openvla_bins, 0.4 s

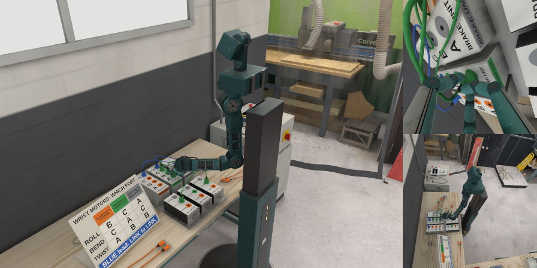R -160 241 1884, -43 53 73, -24 71 -66, 19, tips 0 -21 153, -8 -5 138, -20 11 154. Base. Camera 1252, -2 -88 -48

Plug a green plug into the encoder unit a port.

128 127 127 108 139 108 29 128 127 128 134 131 131 127 128 128 128 128 128
